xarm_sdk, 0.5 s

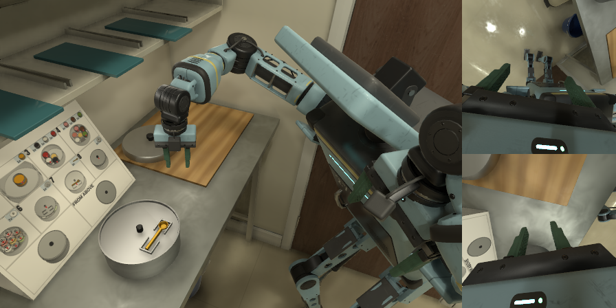R 530 -291 970, 0 0 -100, -97 25 0, 45. L 308 218 1206, 0 -21 -98, -2 -98 21, 110. Base. Camera 619 430 1582, -26 -74 -63, -95 30 4
right.set_servo_cartesian([530.5, -290.9, 970.1, -179.8, 0.2, -104.5])
right.set_gripper_position(347)
left.set_servo_cartesian([308.3, 217.7, 1206.1, 167.8, -0.5, -1.0])
left.set_gripper_position(850)
base.move(0.0, 0.0, 0.0)

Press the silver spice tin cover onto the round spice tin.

right.set_servo_cartesian([537.6, -412.9, 967.0, -180.2, -0.1, -89.7])
left.set_servo_cartesian([308.3, 218.1, 1205.9, 167.9, -0.5, -1.0])
base.move(0.1, 0.1, 0.0)
